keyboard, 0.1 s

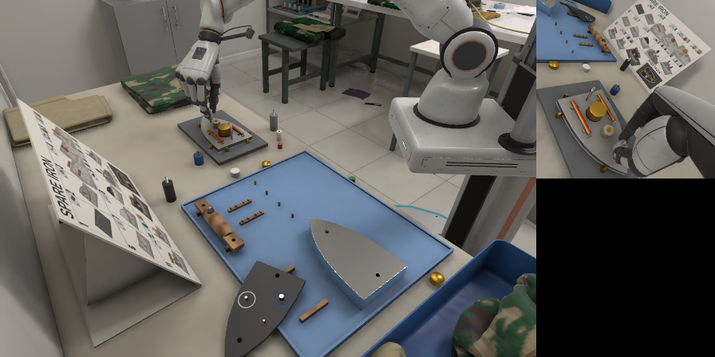R -188 483 962, 0 100 0, -41 0 -91, 1, tips 21 50 177, 23 81 178, 10 64 89, -14 61 80, -31 59 72. Base. Camera 551, -1 61 79, 100 2 0

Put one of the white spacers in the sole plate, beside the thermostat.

> f2 x1
